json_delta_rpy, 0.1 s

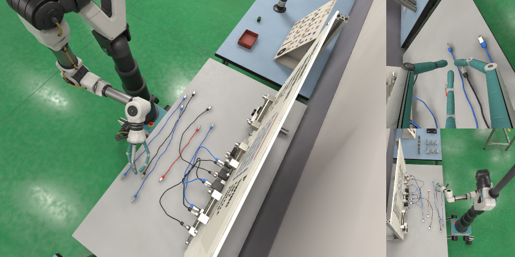R 397 -387 84, 42 -67 -61, -33 52 -79, 18, tips 0 -15 200, 14 8 199, -13 8 199. Base. Camera 709 -396 1038, -22 33 -92, 81 59 2

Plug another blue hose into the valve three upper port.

{"arm": {"position": {"x": 4.1, "y": -6.0, "z": -5.2}}}
